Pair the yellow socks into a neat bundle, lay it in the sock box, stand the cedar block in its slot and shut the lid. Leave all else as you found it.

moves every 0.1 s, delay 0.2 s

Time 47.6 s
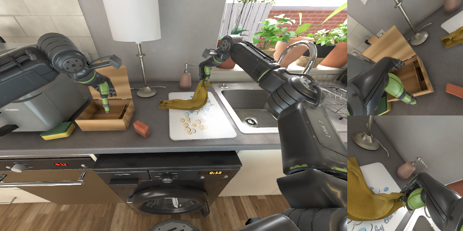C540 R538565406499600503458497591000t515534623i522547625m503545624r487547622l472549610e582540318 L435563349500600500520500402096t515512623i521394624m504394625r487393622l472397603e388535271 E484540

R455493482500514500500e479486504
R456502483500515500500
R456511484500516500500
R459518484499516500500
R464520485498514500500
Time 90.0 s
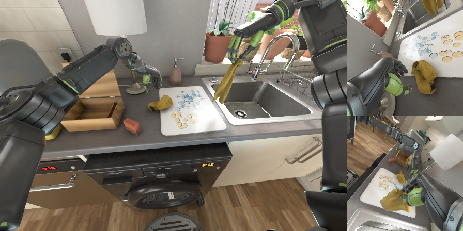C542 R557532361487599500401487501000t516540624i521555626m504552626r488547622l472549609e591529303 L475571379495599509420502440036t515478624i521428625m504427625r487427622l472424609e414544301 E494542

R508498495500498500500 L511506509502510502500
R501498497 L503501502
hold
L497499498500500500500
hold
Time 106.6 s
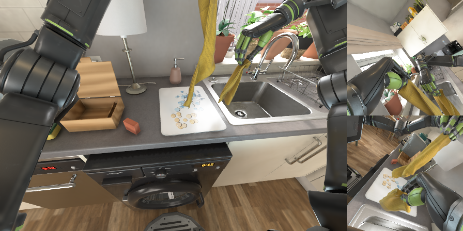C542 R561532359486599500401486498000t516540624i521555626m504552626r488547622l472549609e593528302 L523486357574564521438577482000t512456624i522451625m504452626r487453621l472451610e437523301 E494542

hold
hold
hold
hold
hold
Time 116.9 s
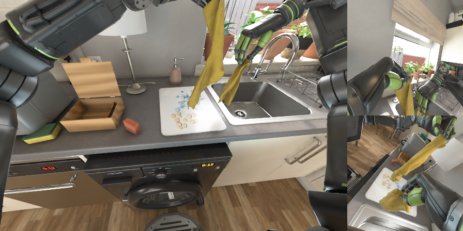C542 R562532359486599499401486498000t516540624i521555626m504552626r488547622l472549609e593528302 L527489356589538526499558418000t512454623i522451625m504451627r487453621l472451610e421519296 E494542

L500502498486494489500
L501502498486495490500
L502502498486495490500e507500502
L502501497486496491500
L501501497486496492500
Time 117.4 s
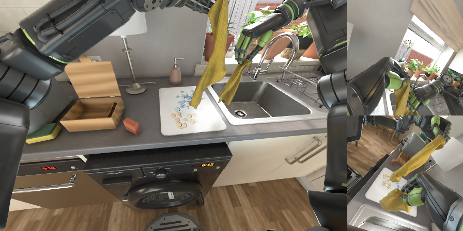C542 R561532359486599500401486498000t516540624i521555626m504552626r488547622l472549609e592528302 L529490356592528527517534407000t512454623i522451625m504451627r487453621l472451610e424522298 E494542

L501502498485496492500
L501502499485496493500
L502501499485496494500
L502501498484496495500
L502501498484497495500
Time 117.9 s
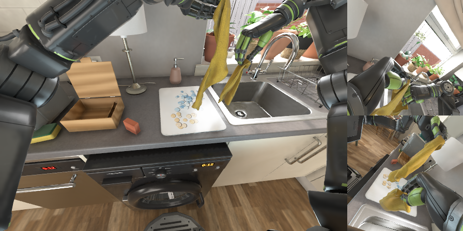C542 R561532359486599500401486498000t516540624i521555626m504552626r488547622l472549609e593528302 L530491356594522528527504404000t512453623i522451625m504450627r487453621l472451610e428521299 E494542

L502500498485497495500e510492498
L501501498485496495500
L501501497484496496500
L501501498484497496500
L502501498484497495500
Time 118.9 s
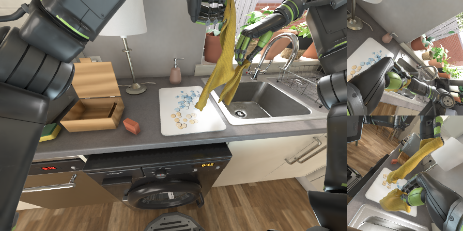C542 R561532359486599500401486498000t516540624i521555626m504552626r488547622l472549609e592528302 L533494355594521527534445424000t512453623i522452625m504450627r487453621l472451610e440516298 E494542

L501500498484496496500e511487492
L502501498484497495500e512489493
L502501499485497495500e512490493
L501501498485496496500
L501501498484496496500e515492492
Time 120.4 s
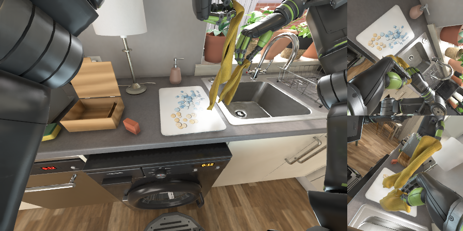C542 R561532359486599500401486498000t516540624i521555626m504552626r488547622l472549609e592528302 L536496355594521527528408472000t512453622i522452625m504450627r487453621l472451610e453506291 E494542

hold
hold
hold
hold
hold
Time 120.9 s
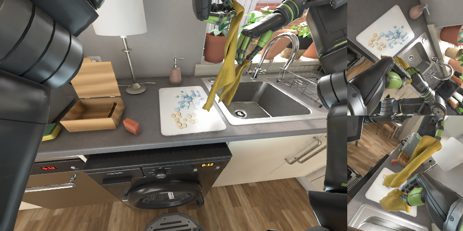C542 R561532359486599500401486498000t516540624i521555626m504552626r488547622l472549609e592528302 L536496355594521527528408472000t512453622i522452625m504450627r487453621l472451610e453506291 E494542

hold
hold
hold
hold
hold
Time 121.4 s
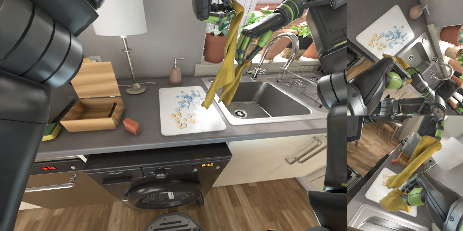C542 R561532359486599500401486498000t516540624i521555626m504552626r488547622l472549609e592528302 L536496355594521527528408472000t512453622i522452625m504450627r487453621l472451610e453506291 E494542

hold
hold
hold
hold
hold
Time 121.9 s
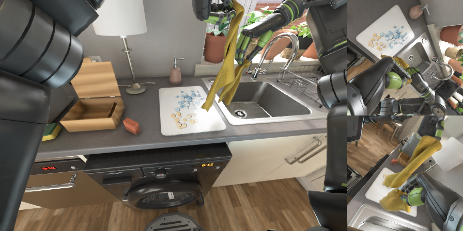C542 R561532359486599500401486498000t516540624i521555626m504552626r488547622l472549609e592528302 L536496355594521527528408472000t512453622i522452625m504450627r487453621l472451610e453506291 E494542

hold
hold
hold
hold
hold
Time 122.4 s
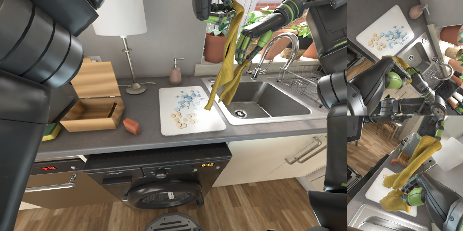C542 R561532359486599500401486498000t516540624i521555626m504552626r488547622l472549609e592528302 L536496355594521527528408472000t512453622i522452625m504450627r487453621l472451610e453506291 E494542

hold
hold
hold
hold
hold
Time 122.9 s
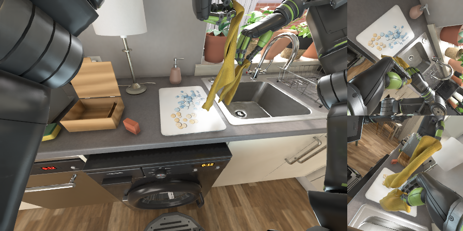C542 R561532359486599500401486498000t516540624i521555626m504552626r488547622l472549609e592528302 L536496355594521527528408472000t512453622i522452625m504450627r487453621l472451610e453506291 E494542

hold
hold
hold
hold
hold
hold
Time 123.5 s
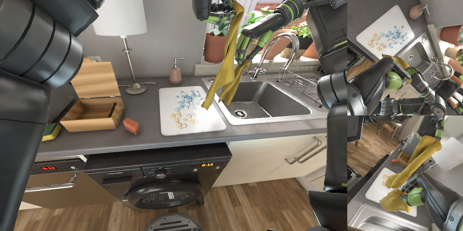C542 R561532359486599500401486498000t516540624i521555626m504552626r488547622l472549609e592528302 L536496355594521527528408472000t512453622i522452625m504450627r487453621l472451610e453506291 E494542

hold
hold
hold
hold
hold
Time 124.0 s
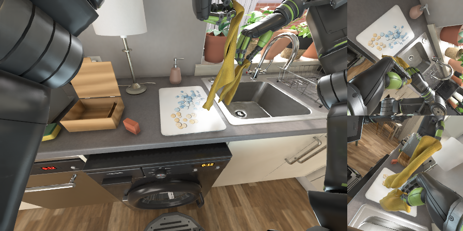C542 R561532359486599500401486498000t516540624i521555626m504552626r488547622l472549609e592528302 L536496355594521527528408472000t512453622i522452625m504450627r487453621l472451610e453506291 E494542

hold
hold
hold
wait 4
L496498498507501502500e490497499
L493497498514503504500e478495497
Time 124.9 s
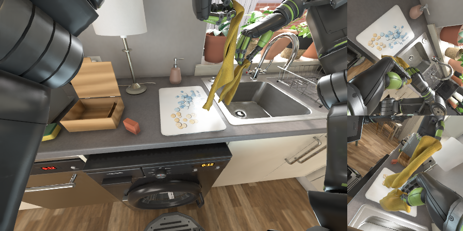C542 R561532359486599500401486498000t516540624i521555626m504552626r488547622l472549609e592528302 L536496355594521527528408472000t512453622i522452625m504450627r487453621l472451610e453506291 E494542

L491497497517503504500e475493497
L491498497517503505500e477495496
L492498497518504505500
L493498498518504505500
L493498498517504505500
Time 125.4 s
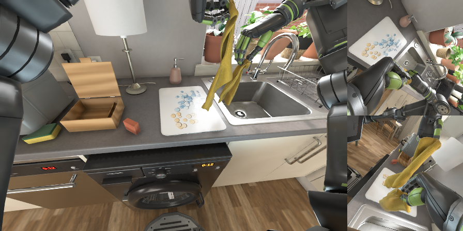C542 R561532359486599500401486498000t516540624i521555626m504552626r488547622l472549609e593528302 L533496354594521528532419451000t511452622i522452625m504450627r487453621l472451610e443503289 E494542

L493497498517504505500
L492497498517504505500
L492498498517504505500
L492498497517504505500
L493497497518504505500e486499496
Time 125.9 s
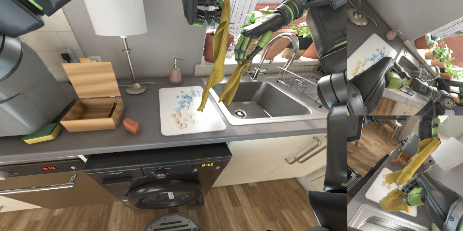C542 R561532359486599499401486498000t516540624i521555626m504552626r488547622l472549609e592528302 L530495354594520527534443425000t511452622i522453625m504449627r487453621l472451610e432503289 E494542

L493497497518503505500e486498495
L493497497517503505500t507476487e487500496
L493498498517504505500e487503498
L493498498518504505500e487504499
L493498498517504505500e488504499
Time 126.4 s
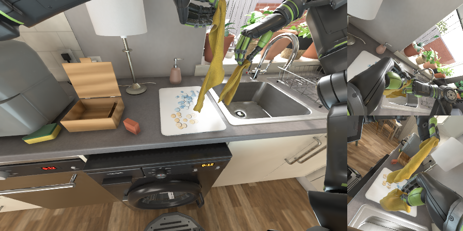C542 R561532359486599500401486498000t516540624i521555626m504552626r488547622l472549609e593528302 L526494353594520528532473409000t511452622i521454624m504449628r487453621l472451610e424503287 E494542

L493498498517504505500
L492498498518504505500
L493498497517504505500
L492498498516504507500
L493497498516505510500e492497493
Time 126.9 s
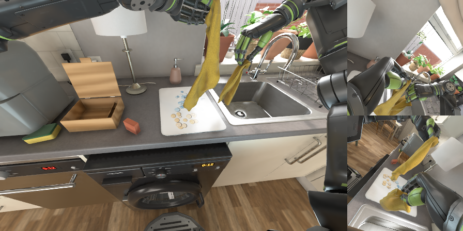C542 R561532359486599500401486498000t516540624i521555626m504552626r488547622l472549609e593528302 L523494353594521527526508404000t511451622i521454624m504448628r487453621l472451610e417506286 E494542

L492497498516505511500e493493490
L493496496516505511500
L493497497515505511500
L493496498515506511500
L492497499515506511500
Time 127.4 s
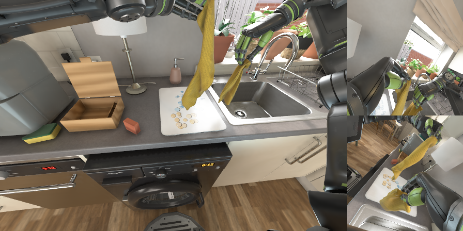C542 R562532359486599500401486498000t516540624i521555626m504552626r488547622l472549609e593528302 L520493353592529526513540409000t511451622i521454624m504448628r487453621l472451610e412505284 E494542

L492497499515506511500
L493496498514507511500
L493496497514508511500
L493496497514508511500
L493498497514509511500
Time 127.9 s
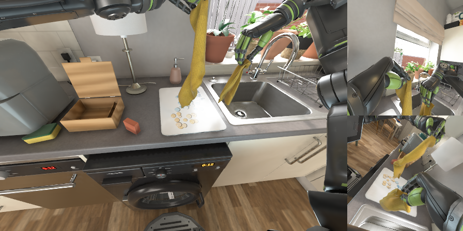C542 R562532359486599499401486498000t516540624i521555626m504552626r488547622l472549609e593528302 L516493352588541525493564423000t511451622i521454624m504448628r487453621l472451610e411502279 E494542

L493497498514509511500
L493497498513509511500
L493497498513510510500
L493496498513510510500
L493497498513510511500
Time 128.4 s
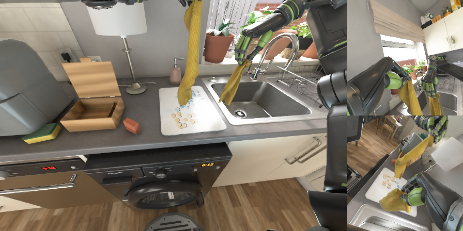C542 R562532359486599500401486498000t516540624i521555626m504552626r488547622l472549609e593528302 L513492352582552523467577445000t511451622i521454624m504447628r487453621l472451610e414494273 E494542

L494497497513511511500
L493497497512511510500
L492498497511509509500
L488498494507499506500
L484499490503489502500
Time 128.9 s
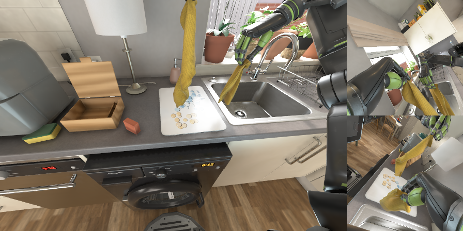C542 R562532359486599500401486498000t516540624i521555626m504552626r488547622l472549609e593528302 L510491351575562522443578473000t511451622i521455624m504447628r487453621l472451610e419494275 E494542

L481498486501484500500
L482499486500483500500
L484500488500482500500
L484502490500482500500
L484501489500483500500
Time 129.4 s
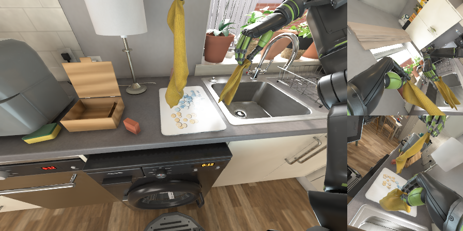C542 R562532359486599500401486498000t516540624i521555626m504552626r488547622l472549609e593528302 L502491347567564538444577468000t511451622i521455624m504447628r487453621l472451610e412489263 E494542

L484501488500483501500
L487500488500483500500
L490499490500484500500
L493496494501487499500e502495487
L494499496500490500500e489505503
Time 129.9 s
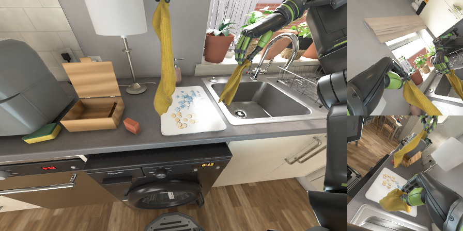C542 R562532359486599499401486498000t516540624i521555626m504552626r488547622l472549609e593528302 L493492343551564557458577452000t511451622i521455624m504447628r487453621l472451610e410483246 E494542

L493504497498491502500e486508507
L493503496499492502500
L493500493500490500500e496503500
L492499491500486500500e497502499
L491499492500484500500e501499500
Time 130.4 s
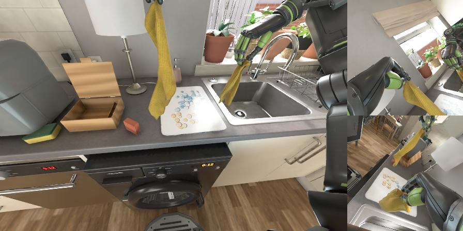C542 R562532359486599499401486498000t516540624i521555626m504552626r488547622l472549609e593528302 L489493341539565566467576444000t511451621i521455624m504447628r487453621l472451610e407484244 E494542

L491499493501484500500e504497500
L491501493500484500500e506497501
L492501493500484500500e508497502
L494500495500489500500e507497502
hold
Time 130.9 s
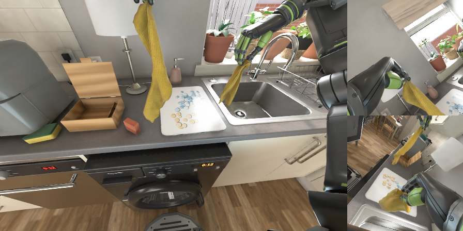C542 R562532359486599500401486498000t516540624i521555626m504552626r488547622l472549609e593528302 L484493338519565574484576437000t511451621i521455624m504447628r487453621l472451610e407484244 E494542

hold
hold
hold
hold
hold
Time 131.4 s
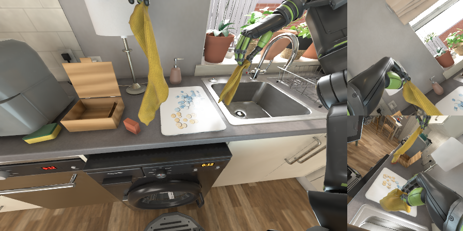C542 R562532359486599500401486498000t516540624i521555626m504552626r488547622l472549609e593528302 L482494338512565575490576436000t511451621i521455624m504447628r487453621l472451610e409483244 E494542

hold
hold
hold
hold
hold
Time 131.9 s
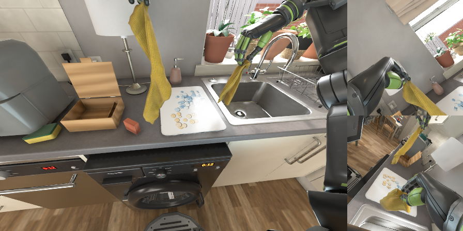C542 R562532359486599500401486498000t516540624i521555626m504552626r488547622l472549609e593528302 L483494338512565575490576436000t511451621i521455624m504447628r487453621l472451610e409483244 E494542

hold
hold
hold
hold
hold
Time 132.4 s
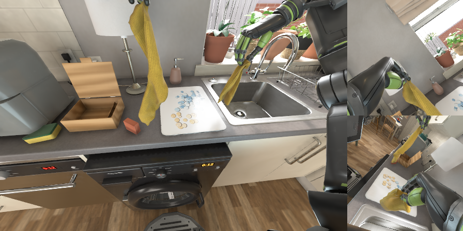C542 R562532359486599500401486498000t516540624i521555626m504552626r488547622l472549609e593528302 L483494338512565575490576436000t511451621i521455624m504447628r487453621l472451610e409483244 E494542

hold
hold
hold
hold
hold
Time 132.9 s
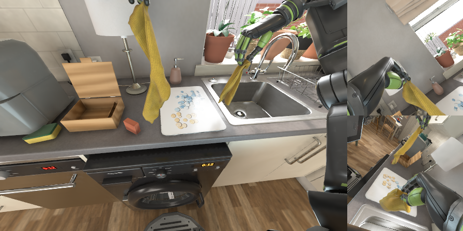C542 R562532359486599500401486498000t516540624i521555626m504552626r488547622l472549609e593528302 L483494338512565575490576436000t511451621i521455624m504447628r487453621l472451610e409483244 E494542

hold
hold
hold
hold
hold
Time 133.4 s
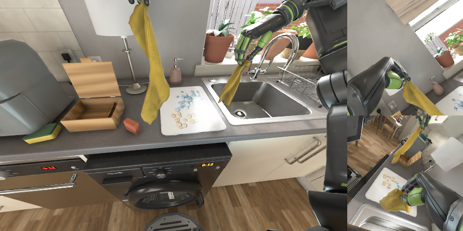C542 R562532359486599500401486498000t516540624i521555626m504552626r488547622l472549609e593528302 L483494338512565575490576436000t511451621i521455624m504447628r487453621l472451610e409483244 E494542

hold
hold
hold
hold
hold
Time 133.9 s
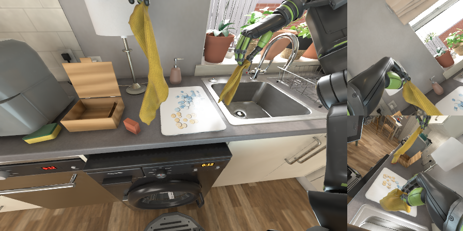C542 R562532359486599500401486498000t516540624i521555626m504552626r488547622l472549609e593528302 L483494338512565575490576436000t511451621i521455624m504447628r487453621l472451610e409483244 E494542

hold
hold
hold
hold
hold
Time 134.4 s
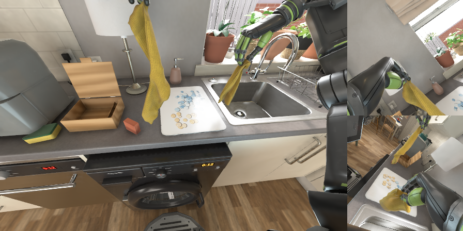C542 R562532359486599500401486498000t516540624i521555626m504552626r488547622l472549609e593528302 L483494338512565575490576436000t511451621i521455624m504447628r487453621l472451610e409483244 E494542

hold
hold
hold
hold
hold
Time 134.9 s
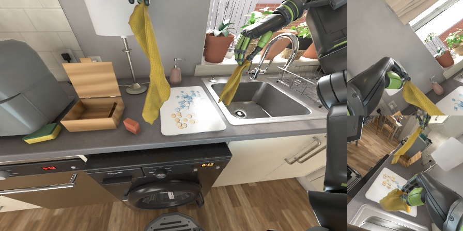C542 R562532359486599500401486498000t516540624i521555626m504552626r488547622l472549609e593528302 L483494338512565575490576436000t511451621i521455624m504447628r487453621l472451610e409483244 E494542

hold
hold
hold
hold
hold
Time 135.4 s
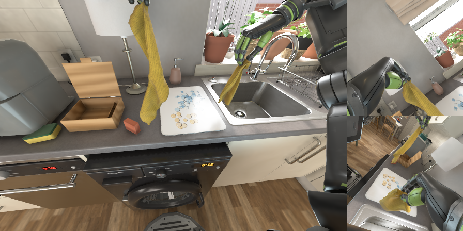C542 R562532359486599500401486498000t516540624i521555626m504552626r488547622l472549609e593528302 L483494338512565575490576436000t511451621i521455624m504447628r487453621l472451610e409483244 E494542

hold
hold
hold
hold
hold
hold
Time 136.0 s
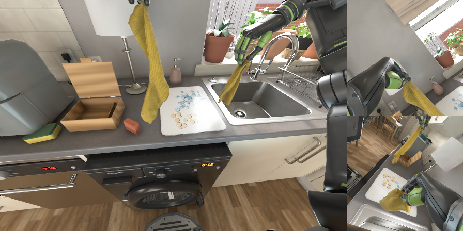C542 R562532359486599500401486498000t516540624i521555626m504552626r488547622l472549609e593528302 L483494338512565575490576436000t511451621i521455624m504447628r487453621l472451610e409483244 E494542

hold
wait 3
L507499502500506500500e495506512
L514498505500512500500e489512523
L516498508500514500500e488515527
L516498507501515500500e490516526
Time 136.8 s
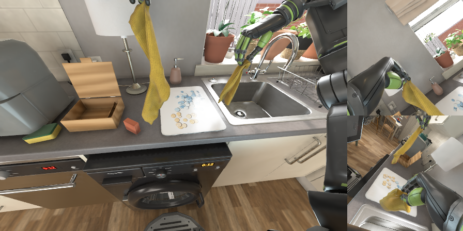C542 R562532359486599500401486498000t516540624i521555626m504552626r488547622l472549609e592528303 L484493338514565575488576436000t511451621i521455624m504447628r487453621l472451610e408484246 E494542

L517499506501515500500e493514522
L517498506501515499500e497510518
L517498507500515499500
L517499507500515500500
L517499508500515500500
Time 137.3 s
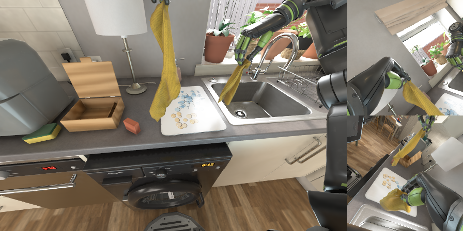C542 R562532359486599500401486498000t516540624i521555626m504552626r488547622l472549609e593528302 L495493342534564569471577442000t510451622i521456624m504447628r487453621l472451610e404491258 E494542

L518498508500515500500
L518498507500515500500
L517498507500514499500
L516498507501514499500
L515499506501513500500
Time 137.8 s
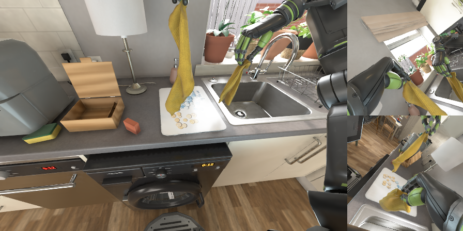C542 R562532359486599500401486498000t516540624i521555626m504552626r488547622l472549609e593528302 L505493346551565556456576452000t510451622i521456623m504447628r487453621l472451610e407494267 E494542

L515499506500512500500
L517499506500512500500
L517499506501513500500
L517499505501513500500
L516499505501512499500
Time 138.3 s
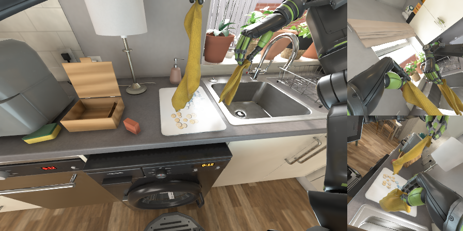C542 R562532359486599500401486498000t516540624i521555626m504552626r488547622l472549609e593528302 L515493350563565542446576463000t510451622i521456623m504447628r487453621l472451610e411508285 E494542

L516499505500512499500
L516499506500513499500
L517498506501513500500
L517499506501512500500
L516499505500511500500
